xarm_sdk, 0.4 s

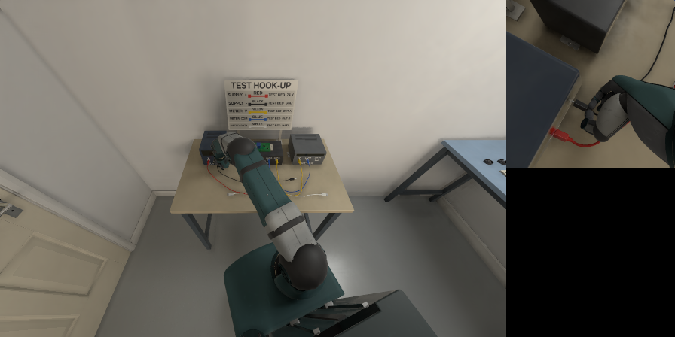R 754 120 41, 49 53 -70, -30 -65 -70, 0, tips 18 36 106, 19 56 108, 6 44 74. Base. Head -20 50. Camera 13 147 840, 61 -22 -76, -34 -94 0
arm.set_servo_cartesian([753.5, 119.8, 41.0, -134.8, -9.1, -33.6])
arm.set_gripper_position(0)
arm.move_thumb(17.6, 36.2, 106.0)
arm.move_index(18.7, 55.6, 107.7)
arm.move_middle(6.3, 43.7, 73.6)
base.move(0.0, 0.0, 0.0)
head.move(-19.9, 49.6)

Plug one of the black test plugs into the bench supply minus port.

arm.set_servo_cartesian([755.5, 119.3, 40.8, -134.9, -9.2, -33.7])
arm.set_gripper_position(2)
arm.move_thumb(19.5, 51.3, 97.0)
arm.move_index(21.9, 40.2, 98.0)
arm.move_middle(6.4, 43.7, 68.3)
